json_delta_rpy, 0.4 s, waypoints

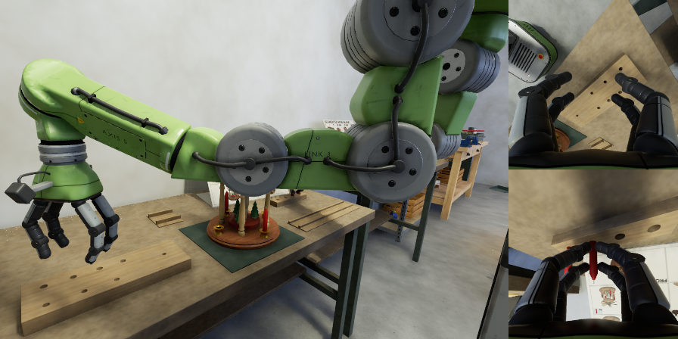R 631 -353 825, 54 -21 -82, 37 93 0, 4, tips 18 -9 146, 18 10 147, -18 14 147, -18 -14 147. L 431 504 921, 0 0 -100, 74 67 0, 63, tips 19 39 146, 18 -39 147, -18 -39 147, -18 38 146. Base. Camera -56 556 1160, 71 -67 -22, -68 -73 5

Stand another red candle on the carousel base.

{"right": {"position": {"x": -0.4, "y": 0.4, "z": 24.8}, "grip": 0.00, "thumb": {"thumb_x": 0.0, "thumb_y": 6.7, "thumb_z": -1.8}, "index": {"index_x": 0.0, "index_y": -9.8, "index_z": -3.8}, "middle": {"middle_x": 0.0, "middle_y": -8.9, "middle_z": -3.4}, "ring": {"ring_x": 0.0, "ring_y": 9.9, "ring_z": -3.4}}, "left": {"position": {"x": 0.1, "y": 0.0, "z": 0.0}, "grip": 0.49, "thumb": {"thumb_x": 0.0, "thumb_y": 0.4, "thumb_z": 0.0}, "index": {"index_x": 0.0, "index_y": 0.1, "index_z": 0.1}, "middle": {"middle_x": 0.0, "middle_y": 0.1, "middle_z": 0.1}, "ring": {"ring_x": 0.0, "ring_y": 0.3, "ring_z": 0.0}}}
